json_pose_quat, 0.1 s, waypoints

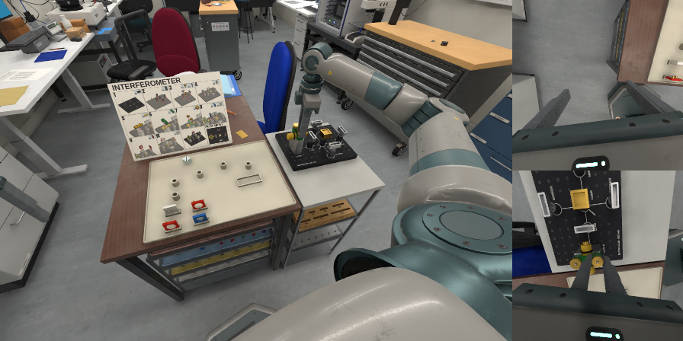R 573 -506 872, 1 0 -100, -87 50 -1, 25. L 561 330 937, 0 0 -100, -1 -100 0, 128. Camera 123 -41 1339, 58 -34 -74, -50 -86 0
{"right": {"position": [0.573, -0.506, 0.872], "rotation": [0.003, -0.502, 0.865, -0.003], "gripper": 0.025}, "left": {"position": [0.561, 0.330, 0.937], "rotation": [0.000, -1.000, 0.003, 0.000], "gripper": 0.128}}

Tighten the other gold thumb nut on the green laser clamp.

{"right": {"rotation": [0.002, -0.309, 0.951, -0.003], "gripper": 0.022}, "left": {"position": [0.562, 0.331, 0.937], "rotation": [0.001, -1.000, 0.003, -0.002]}}
